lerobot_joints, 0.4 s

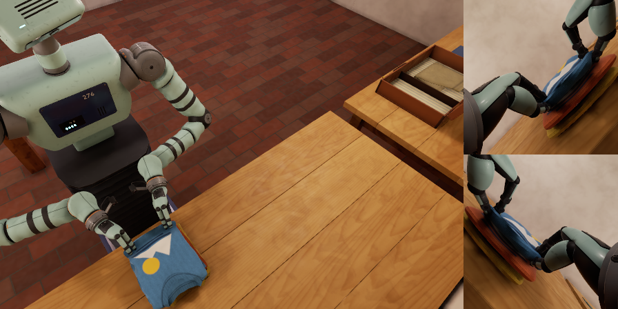R joints 27 42 -65 125 -23 -75 104, 430 -77 840, 65 17 -74, 72 18 67, 1, tips 12 28 105, 18 41 105, 2 42 107. L joints 20 30 -59 122 -26 -72 93, 428 45 841, 66 -15 -74, -72 16 -67, 2, tips 12 -29 104, 18 -43 106, 4 -44 107. Torso joints 233. Base. Camera 879 -46 1713, -49 38 -78, 61 79 0
{"right_j1.pos": 26.6, "right_j2.pos": 42.0, "right_j3.pos": -64.9, "right_j4.pos": 124.9, "right_j5.pos": -23.0, "right_j6.pos": -75.1, "right_j7.pos": 104.0, "right_grip.pos": 2, "right_thumb_x.pos": 12.2, "right_thumb_y.pos": 27.6, "right_thumb_z.pos": 104.5, "right_index_x.pos": 18.4, "right_index_y.pos": 41.4, "right_index_z.pos": 105.3, "right_middle_x.pos": 2.4, "right_middle_y.pos": 41.9, "right_middle_z.pos": 107.2, "left_j1.pos": 20.1, "left_j2.pos": 30.5, "left_j3.pos": -58.5, "left_j4.pos": 122.0, "left_j5.pos": -26.0, "left_j6.pos": -72.4, "left_j7.pos": 92.6, "left_grip.pos": 2, "left_thumb_x.pos": 12.1, "left_thumb_y.pos": -28.9, "left_thumb_z.pos": 104.5, "left_index_x.pos": 18.0, "left_index_y.pos": -42.8, "left_index_z.pos": 105.7, "left_middle_x.pos": 4.0, "left_middle_y.pos": -43.9, "left_middle_z.pos": 107.1, "t1.pos": 232.9, "forward.pos": 0.0, "left.pos": 0.0, "turn_left.pos": 0.0}

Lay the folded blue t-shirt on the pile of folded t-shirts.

{"right_j1.pos": 26.3, "right_j2.pos": 42.0, "right_j3.pos": -64.7, "right_j4.pos": 126.3, "right_j5.pos": -22.0, "right_j6.pos": -76.2, "right_j7.pos": 102.8, "right_grip.pos": 0, "right_thumb_x.pos": 17.1, "right_thumb_y.pos": 61.6, "right_thumb_z.pos": 87.6, "right_index_x.pos": 14.1, "right_index_y.pos": 18.3, "right_index_z.pos": 92.3, "right_middle_x.pos": 4.3, "right_middle_y.pos": 27.4, "right_middle_z.pos": 98.1, "left_j1.pos": 19.7, "left_j2.pos": 31.1, "left_j3.pos": -58.5, "left_j4.pos": 123.5, "left_j5.pos": -25.6, "left_j6.pos": -72.6, "left_j7.pos": 91.8, "left_grip.pos": 0, "left_thumb_x.pos": 17.2, "left_thumb_y.pos": -61.7, "left_thumb_z.pos": 88.3, "left_index_x.pos": 14.9, "left_index_y.pos": -18.8, "left_index_z.pos": 92.7, "left_middle_x.pos": 4.4, "left_middle_y.pos": -29.6, "left_middle_z.pos": 98.8, "t1.pos": 232.7, "forward.pos": 0.0, "left.pos": -0.1, "turn_left.pos": 0.0}
